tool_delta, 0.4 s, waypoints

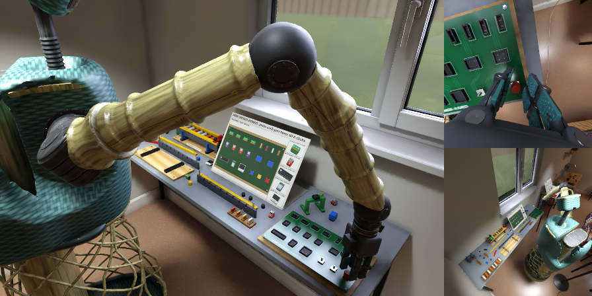R 376 721 607, -1 100 0, 24 0 -97, 30. Base. Camera 1515, 0 47 88, 100 1 0

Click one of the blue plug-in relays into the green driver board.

R511473438500500493504 B500500500
